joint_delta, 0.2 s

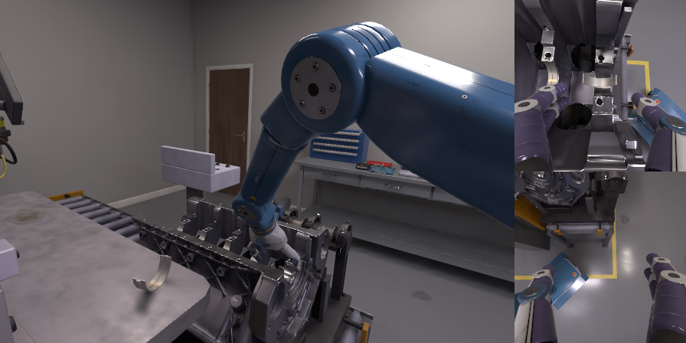R joints 170 20 113 0 -39 36, 537 -233 568, 32 30 -90, 73 -68 3, 126, tips 0 -75 146, 12 74 147, -12 74 147. L joints 128 34 83 22 -32 -3, 646 352 353, 37 -38 -85, -71 -70 0, 91, tips 0 55 146, 12 -54 147, -12 -54 147. Torso joints 845. Camera 62 550 730, 95 -22 -23, -21 -98 5

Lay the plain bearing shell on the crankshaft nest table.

R499500499501500499500 L450464468577500456499t500499500i500500500m500500500
